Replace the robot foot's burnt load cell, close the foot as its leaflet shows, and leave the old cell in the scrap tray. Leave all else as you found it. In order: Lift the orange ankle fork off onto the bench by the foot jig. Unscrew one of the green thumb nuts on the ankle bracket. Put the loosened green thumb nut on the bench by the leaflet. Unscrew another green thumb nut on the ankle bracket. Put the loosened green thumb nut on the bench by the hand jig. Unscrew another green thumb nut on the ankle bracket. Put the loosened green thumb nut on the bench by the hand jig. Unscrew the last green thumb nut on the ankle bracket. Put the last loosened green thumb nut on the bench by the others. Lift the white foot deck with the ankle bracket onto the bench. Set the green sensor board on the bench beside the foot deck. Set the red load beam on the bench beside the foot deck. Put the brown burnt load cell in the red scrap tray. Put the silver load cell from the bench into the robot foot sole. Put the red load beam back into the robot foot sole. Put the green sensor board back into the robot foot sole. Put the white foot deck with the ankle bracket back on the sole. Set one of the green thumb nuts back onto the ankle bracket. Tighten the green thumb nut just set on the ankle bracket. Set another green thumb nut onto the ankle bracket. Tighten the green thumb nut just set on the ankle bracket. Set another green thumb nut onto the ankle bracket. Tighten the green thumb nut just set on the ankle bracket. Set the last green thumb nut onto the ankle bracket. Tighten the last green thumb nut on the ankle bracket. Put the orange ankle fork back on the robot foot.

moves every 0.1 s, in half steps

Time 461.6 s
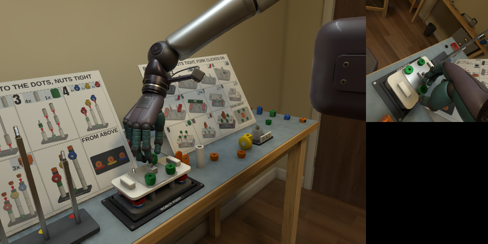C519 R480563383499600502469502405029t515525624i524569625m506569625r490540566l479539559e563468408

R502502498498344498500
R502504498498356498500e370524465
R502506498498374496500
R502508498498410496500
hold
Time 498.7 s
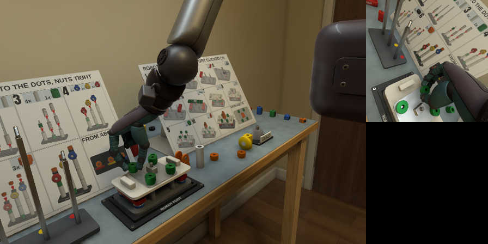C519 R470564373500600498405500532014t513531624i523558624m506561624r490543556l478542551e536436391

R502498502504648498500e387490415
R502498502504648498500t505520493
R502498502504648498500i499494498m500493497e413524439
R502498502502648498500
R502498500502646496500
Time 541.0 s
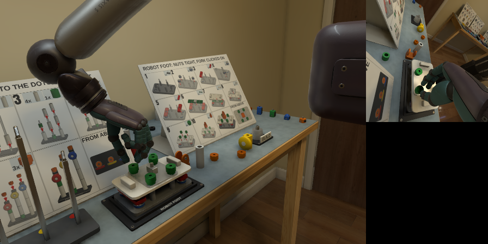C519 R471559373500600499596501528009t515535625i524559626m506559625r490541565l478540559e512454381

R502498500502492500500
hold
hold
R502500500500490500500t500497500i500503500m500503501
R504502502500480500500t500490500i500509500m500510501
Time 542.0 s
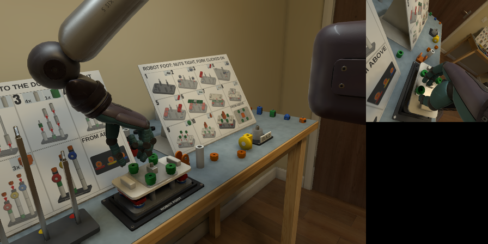C519 R471560373500600499581500558028t515525625i524568626m506568626r490541565l478540559e512451379

R502504502502464500500
R504510500500476500500
R504516500
R504520500
R502518500
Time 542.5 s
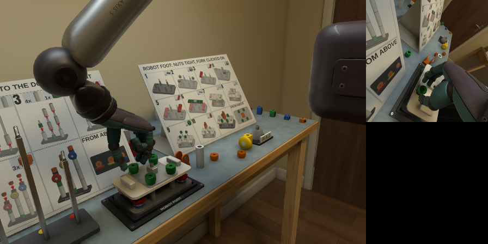C519 R471563374500600500570500571028t515525625i524568626m506568626r490541565l478540559e511451379

hold
hold
R504500500
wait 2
Rt500507500i500494500m500494500
hold
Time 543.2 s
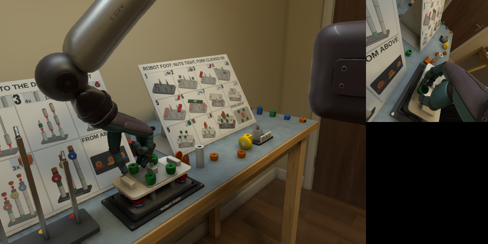C519 R471564374500600500570500571027t515526625i524567626m506567626r490541565l478540559e511452378

Rt500507500i500493500m500494500
Rt500502499i500498499m500499499
Rt501510497i499495498m500496498
Rt502521492i498490496m499491495r500500497l501500498
Rt503531487i497485495m499486494
Rl501500497
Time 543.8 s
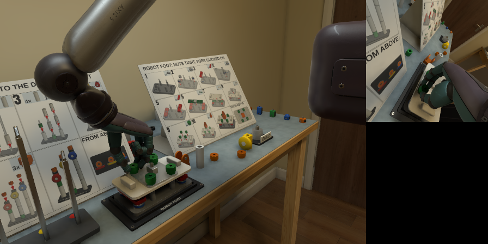C519 R471564374500600500570500571014t515532624i523561625m506561624r490541563l479540558e511452378

R504498500500508500500t504529488i498485495r500500497
R504498500500524500500l500500498
R504498500500538500500r500500497l500500498
R504498500500546500500r500500497l500500498
R504498498500548500500
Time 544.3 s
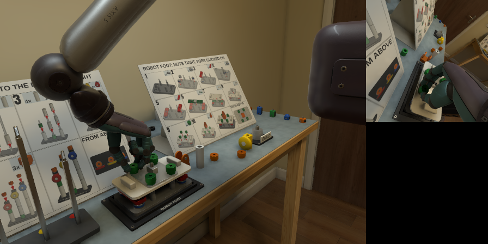C519 R470564374501600500581499559013t512532624i524560625m506561625r491540560l479540554e510454379

R504498498500550500500t507528488i497488495r499501497l500501498
R504498498500542502500
Rt509527489m499488494l500501498
Rt511526490i497489496r500501499
R504498498500506500500l500501499
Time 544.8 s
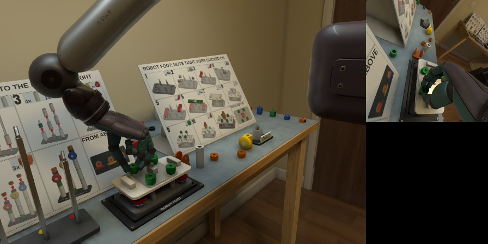C519 R470564374500600500593500537013t509533623i524559625m506561625r490541557l478541552e511457380

Rt513527489r500501499l500501499
Rt513528489r500501499
hold
hold
R504498500500512500500t514528488i498488495
R504498500500524500500
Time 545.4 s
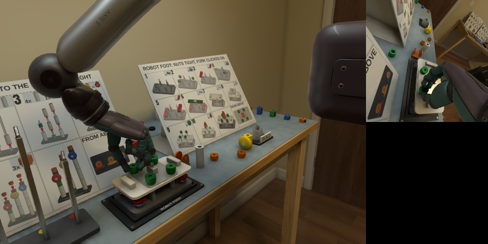C519 R471564373500600500594499535013t510533624i524560625m506561624r490543556l478542551e510457380

R504498500500532500500
R504498502500534500500i497486495
R504498502500526502500
hold
R504498502500508500500t515527488i496485494m500491496
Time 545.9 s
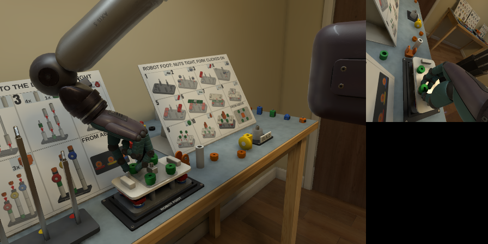C519 R470564373500600500598500518011t511533623i525560625m505559624r490543556l478542551e511459381

hold
hold
Rt515526489m500492496
hold
hold
R506498502500512502500
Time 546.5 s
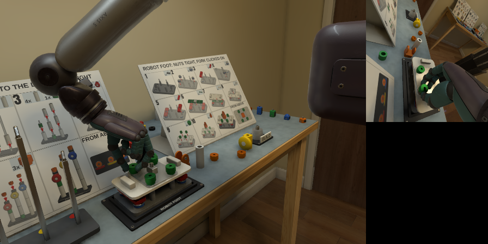C519 R470564373501600500599499516012t513533624i525560625m505559624r490543556l478542551e511459381

R506498502500524502500t515526489
R506498502500534500500
R504498502500536500500t508526489
R504498500500528500500
hold
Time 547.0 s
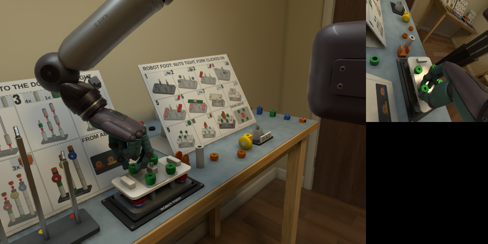C519 R470564374500600500600500497012t517532624i525559625m505560624r490543556l478542551e512461383

Rt508527488m500489495
hold
hold
R502498500500500500500
hold
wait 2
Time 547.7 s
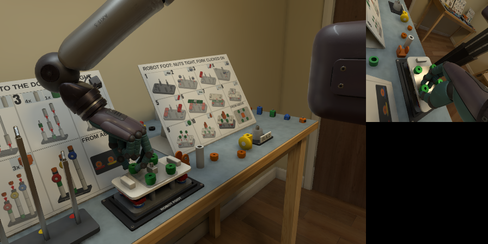C519 R470564374501600500600499497012t516533624i525559625m505560624r490543556l478542551e512461383

R504498500500500500500
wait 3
Rt506520493i497490496m500492497
R504498498t502506498i499497499m500498499
R506498498500504502500t500499500i500501500m500501500
Rt501497500i500504500m500503500
Rt501495500i500506500m500506500
Rt500494500i500508500m500508501r500497503l500499501
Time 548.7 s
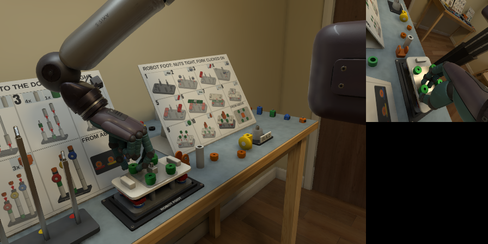C519 R471564373500600500600500496020t516528624i525563625m505563624r490543556l478542551e513461383

Rt499494500i499506500m501505501r500498506l501498505
Rt499498500r500499505l500498504
R504496500i499500500m501502501r500500503l501499506
R504480500m501502501r500500502
R504460502500494500500m501503501r500500502l501499504
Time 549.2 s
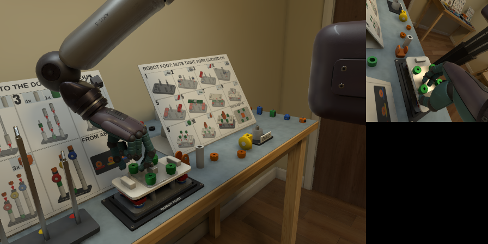C519 R471564373500600500600500495029t515524624i524568625m506568625r490540562l479540557e513460383

R506434500500474500500r500500502l500500502
R512418498500448500500m500500499r500500502
R524420496500414500500r500500502l500500501
R540432496500386500500r500500502
R554454495502366500500r500500502
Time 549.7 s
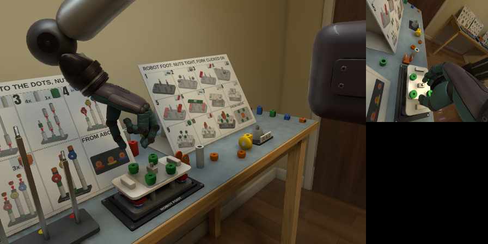C519 R473550373500600500594500535029t515525624i524568625m506569625r490540565l478539560e516446382

R564472493502358500500
R570490493502356500500
R572502493500354498500e560430503
R568522491500356498500e558450513
R558540491500362498500e550476521
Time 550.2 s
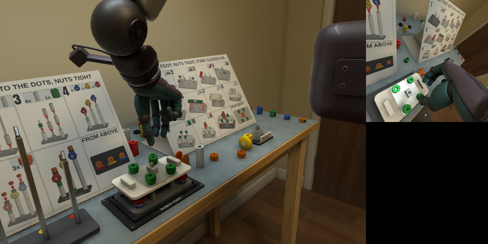C519 R486548373500600500521500598029t515525624i524568625m506569625r490540566l479539560e527430381

R542564490500382500500e528512528
R528578490500408500500e508542534
R516578492500444500500
R508566494
R504542498500490502500
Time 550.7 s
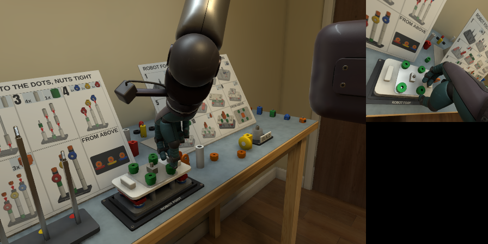C519 R492562371500600500462500592029t515525624i524568625m506569625r490540566l479539560e529436387

hold
R502506500
hold
hold
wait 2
Rt500510500i500491500m500490500
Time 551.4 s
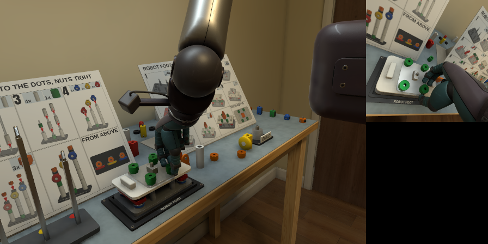C519 R492564371500600500461500592029t515525624i524568625m506569625r490540566l479539560e528439388

Rt500507499i499498500m500497500r500500499l500500499
Rt500504500i499497500m500497500r499500500l501500500
Rt500499500i500497500m500498500r499500500
Rt501511497i499493499m500494498r500500499l500500499
Rt502523492i499488496m499489495r500500497l500500497
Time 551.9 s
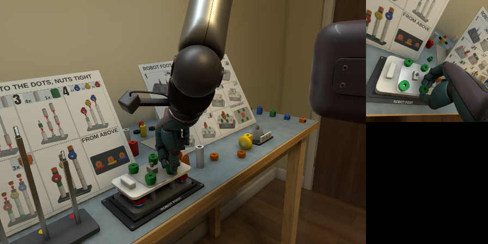C519 R491564371500600500461500592016t515531624i524562625m506562625r490540565l479539559e528439388

Rt503529488i498486495m499487494l501500497
Ri498487495r500500497
R502498500500510500500t503527489i497487495m500487495r500500497l501501497
R502498502500524500500
R502498502500538500500r500500497
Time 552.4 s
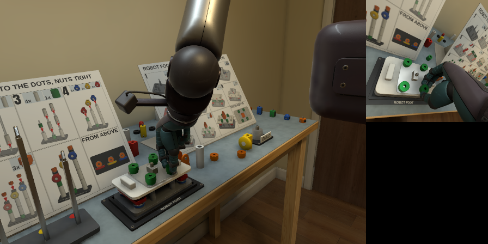C519 R491564371500600500467500595013t514533624i524561625m506561624r490540561l479540555e527439387

R502498500500546500500r500501497l500500498
R502498500500550500500
R504498500500550500500t506528488r500501497l500500498e488520500
R504498500498540500500
R506498500498526500500t510527488m498486493r500501498l500501498
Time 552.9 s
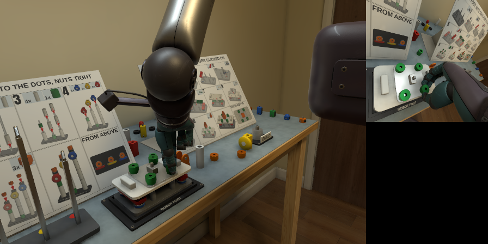C519 R491564371500600500498500600013t509533623i524560624m507562625r490541557l479540552e524442387

hold
hold
Rt512527489r499502499l500501500
hold
hold
R504498502500512500500t513528488m500487494
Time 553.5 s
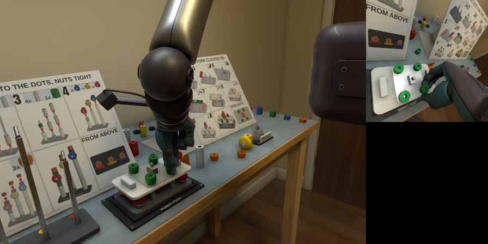C519 R491564371500600500502500600013t511533623i524560625m505561624r489543556l478542551e524443387

R504498502500524500500
R502498500500532500500
R500498500500534500500
R500498500500526500500
hold
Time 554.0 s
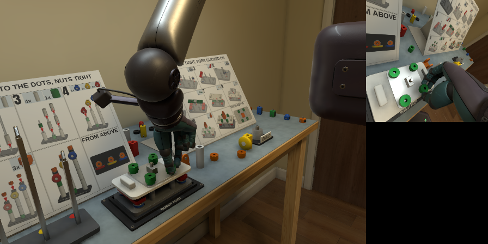C519 R492564371500600500520500598012t511533623i524561625m505559624r489543556l478542551e523444387

Rt513528488i497486494m500490495
hold
hold
R500498502500512500500t515528488i497485495
R500498502500524500500
R500498502500534500500
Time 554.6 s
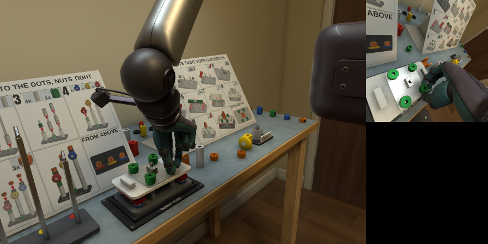C519 R492564371500600500526500596012t511533623i524561625m505559624r489543556l478542551e522445387

R500498502500536502500
R500500502500526502500
Rt516528487i497484493m500491496
R500498502500508500500
R500498502500504500500
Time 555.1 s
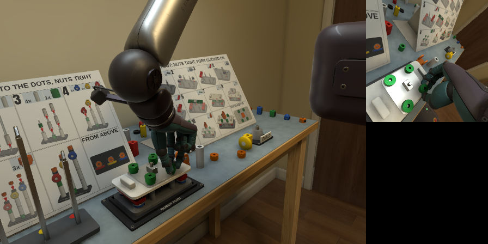C519 R492564371500600500541500591011t511534623i525561625m505558623r489543556l478542551e522447387

hold
hold
R500498502500512502500t517528487i495483493
R500498502500524502500
R500498502500534502500
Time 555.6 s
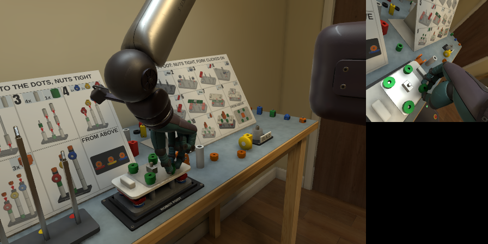C519 R492564371500600500548500588011t511534623i524561625m505558623r489543556l478542551e522447387

R500498502500536500500t518528487m500492497
R500498502500528500500
hold
hold
hold
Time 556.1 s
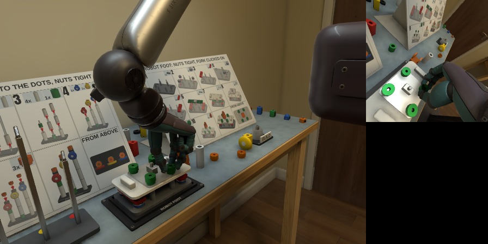C519 R491564371500600500560500580012t521533623i524561625m505558624r489543556l478542551e521449387

Rt507527488
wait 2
Rt503514495i498491497m501496498
Rt501500500i500499500m500499500
Rt501498500i500502500m500502500
Rt501496500i500504500m499504500
Rt499494500i500507500m500508500r500499502l500500501
Rt496494500i500507500m501509500r501496503l500500503
Rt495496501i500503501m502506501r500499505l500499504
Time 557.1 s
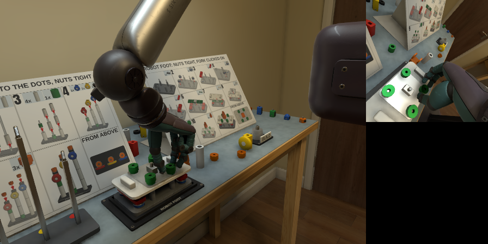C519 R491564371500600500560500580026t520526624i524568625m505566624r490542557l478542552e521449387

Rr500499503l501498506
R504490500t498500500i500499500r500501505e506498504
R504476500t499501500r500499505l501499502e512488506
R504470500r500499505l500500502
Rr500500502
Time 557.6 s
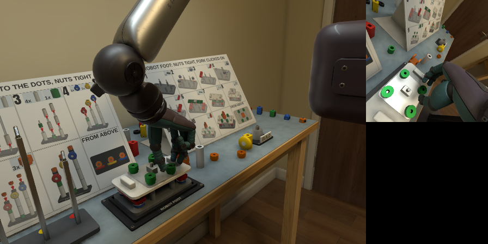C519 R491562371500600500560500580029t516525624i524568625m506569625r490540565l478540558e523447388

Rr500500501l500500501
hold
hold
R504492514500476500500t499494500i500506500m500506500l501499501
R506486530500452500500t499492500i500508500m500507500
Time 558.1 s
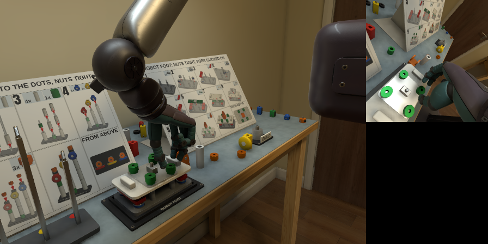C519 R492560372500600500558500581030t515524624i524569625m506570625r490540566l478540559e523446388

R511484560500418500500
R517488584500394502500m500503500
R519496602500376502500e602438529
R521504606500370500500e618448533
R523516600500372500500e622468537
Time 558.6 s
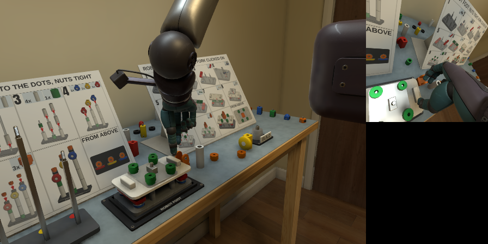C519 R494559388499600500492500600044t515517624i524576625m506576625r490540566l479539560e538435392

R523526588502382500500e616490539
R521538562502408500500e590516539
R516544538502436500500e560534535
R510536516500464500500e534534526
hold
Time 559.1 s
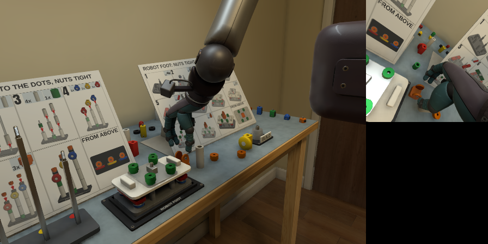C519 R497566401500600500436500577044t515517624i524576625m506576625r490540566l479539560e555437398

hold
R502502500
hold
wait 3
R498498500
hold
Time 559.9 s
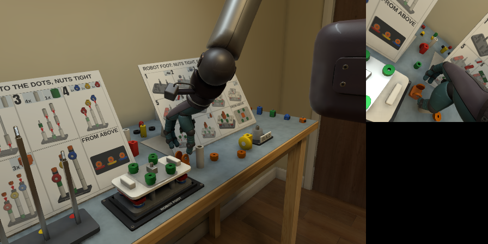C519 R497567401500600500435500576044t515517624i524576625m506576625r490540566l479539560e556438399

hold
hold
hold
R502516498
R502532498500502500500
R502548498
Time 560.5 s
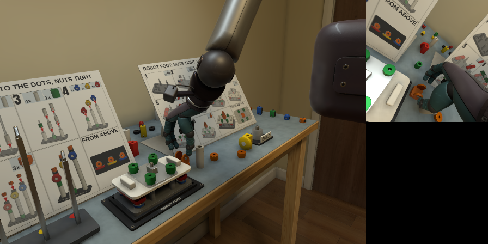C519 R496569401500600500435500576044t515517624i524576625m506576625r490540566l479539560e555440400

R502554498
R504552498
R502546498
R502530498
hold
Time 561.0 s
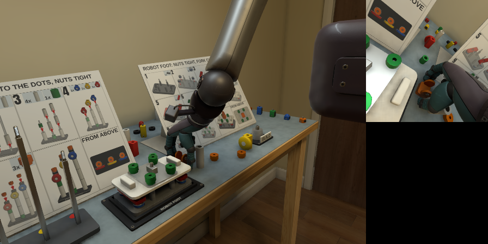C519 R497579401500600500435500576044t515517624i524576625m506576625r490540566l479539560e553450403

hold
hold
R502500498
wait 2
Rt500506500i500495500m500495500
hold
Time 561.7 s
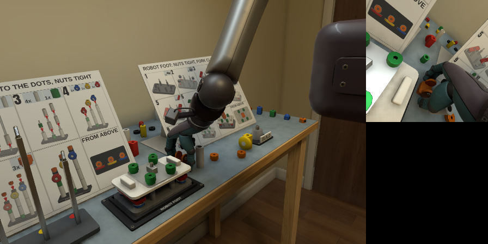C519 R497580401500600500435500576039t515520624i524574625m506574625r490540566l479539560e553450403

Rt500506500i500495500m500495500
Rt500505500i500495500m500495500
Rt500504500i500495500m500495500
Rt500504500i500495500m500495500
Rt501506499i499498500m500497499
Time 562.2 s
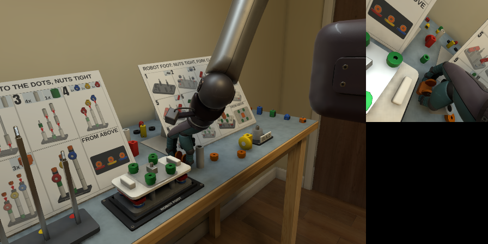C519 R497580401500600500435500576029t515524625i524568626m506568626r490540566l479539560e553450403

Rt502520495i498492498m500492497r500500498l500500498
Rt504532488i498486495m499486494r500500497l501500497
Rt504535486i498483494m499484493
Rt504535486i498481494m499482493r500500497l501501497
R502490498t503534486r500500497
